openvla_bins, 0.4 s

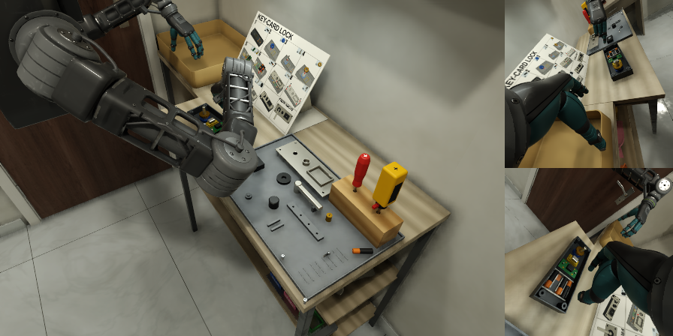R -79 -190 1129, 21 56 80, -64 -54 55, 33, tips 14 14 125, 15 79 126, 6 43 74, -10 40 66. L -260 -446 1333, 1 71 70, -84 -38 40, 96, tips 15 12 123, 21 -106 124, 4 -106 125, -13 -107 122. Base. Camera 783, -1 -71 -71

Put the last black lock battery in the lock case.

127 108 108 128 128 128 86 128 128 128 128 128 128 128 128 128 128 128 128 128 128 128 128 128 128 255 128 128 128 128 128 128 128 128 128 128 128 128 128 128 128
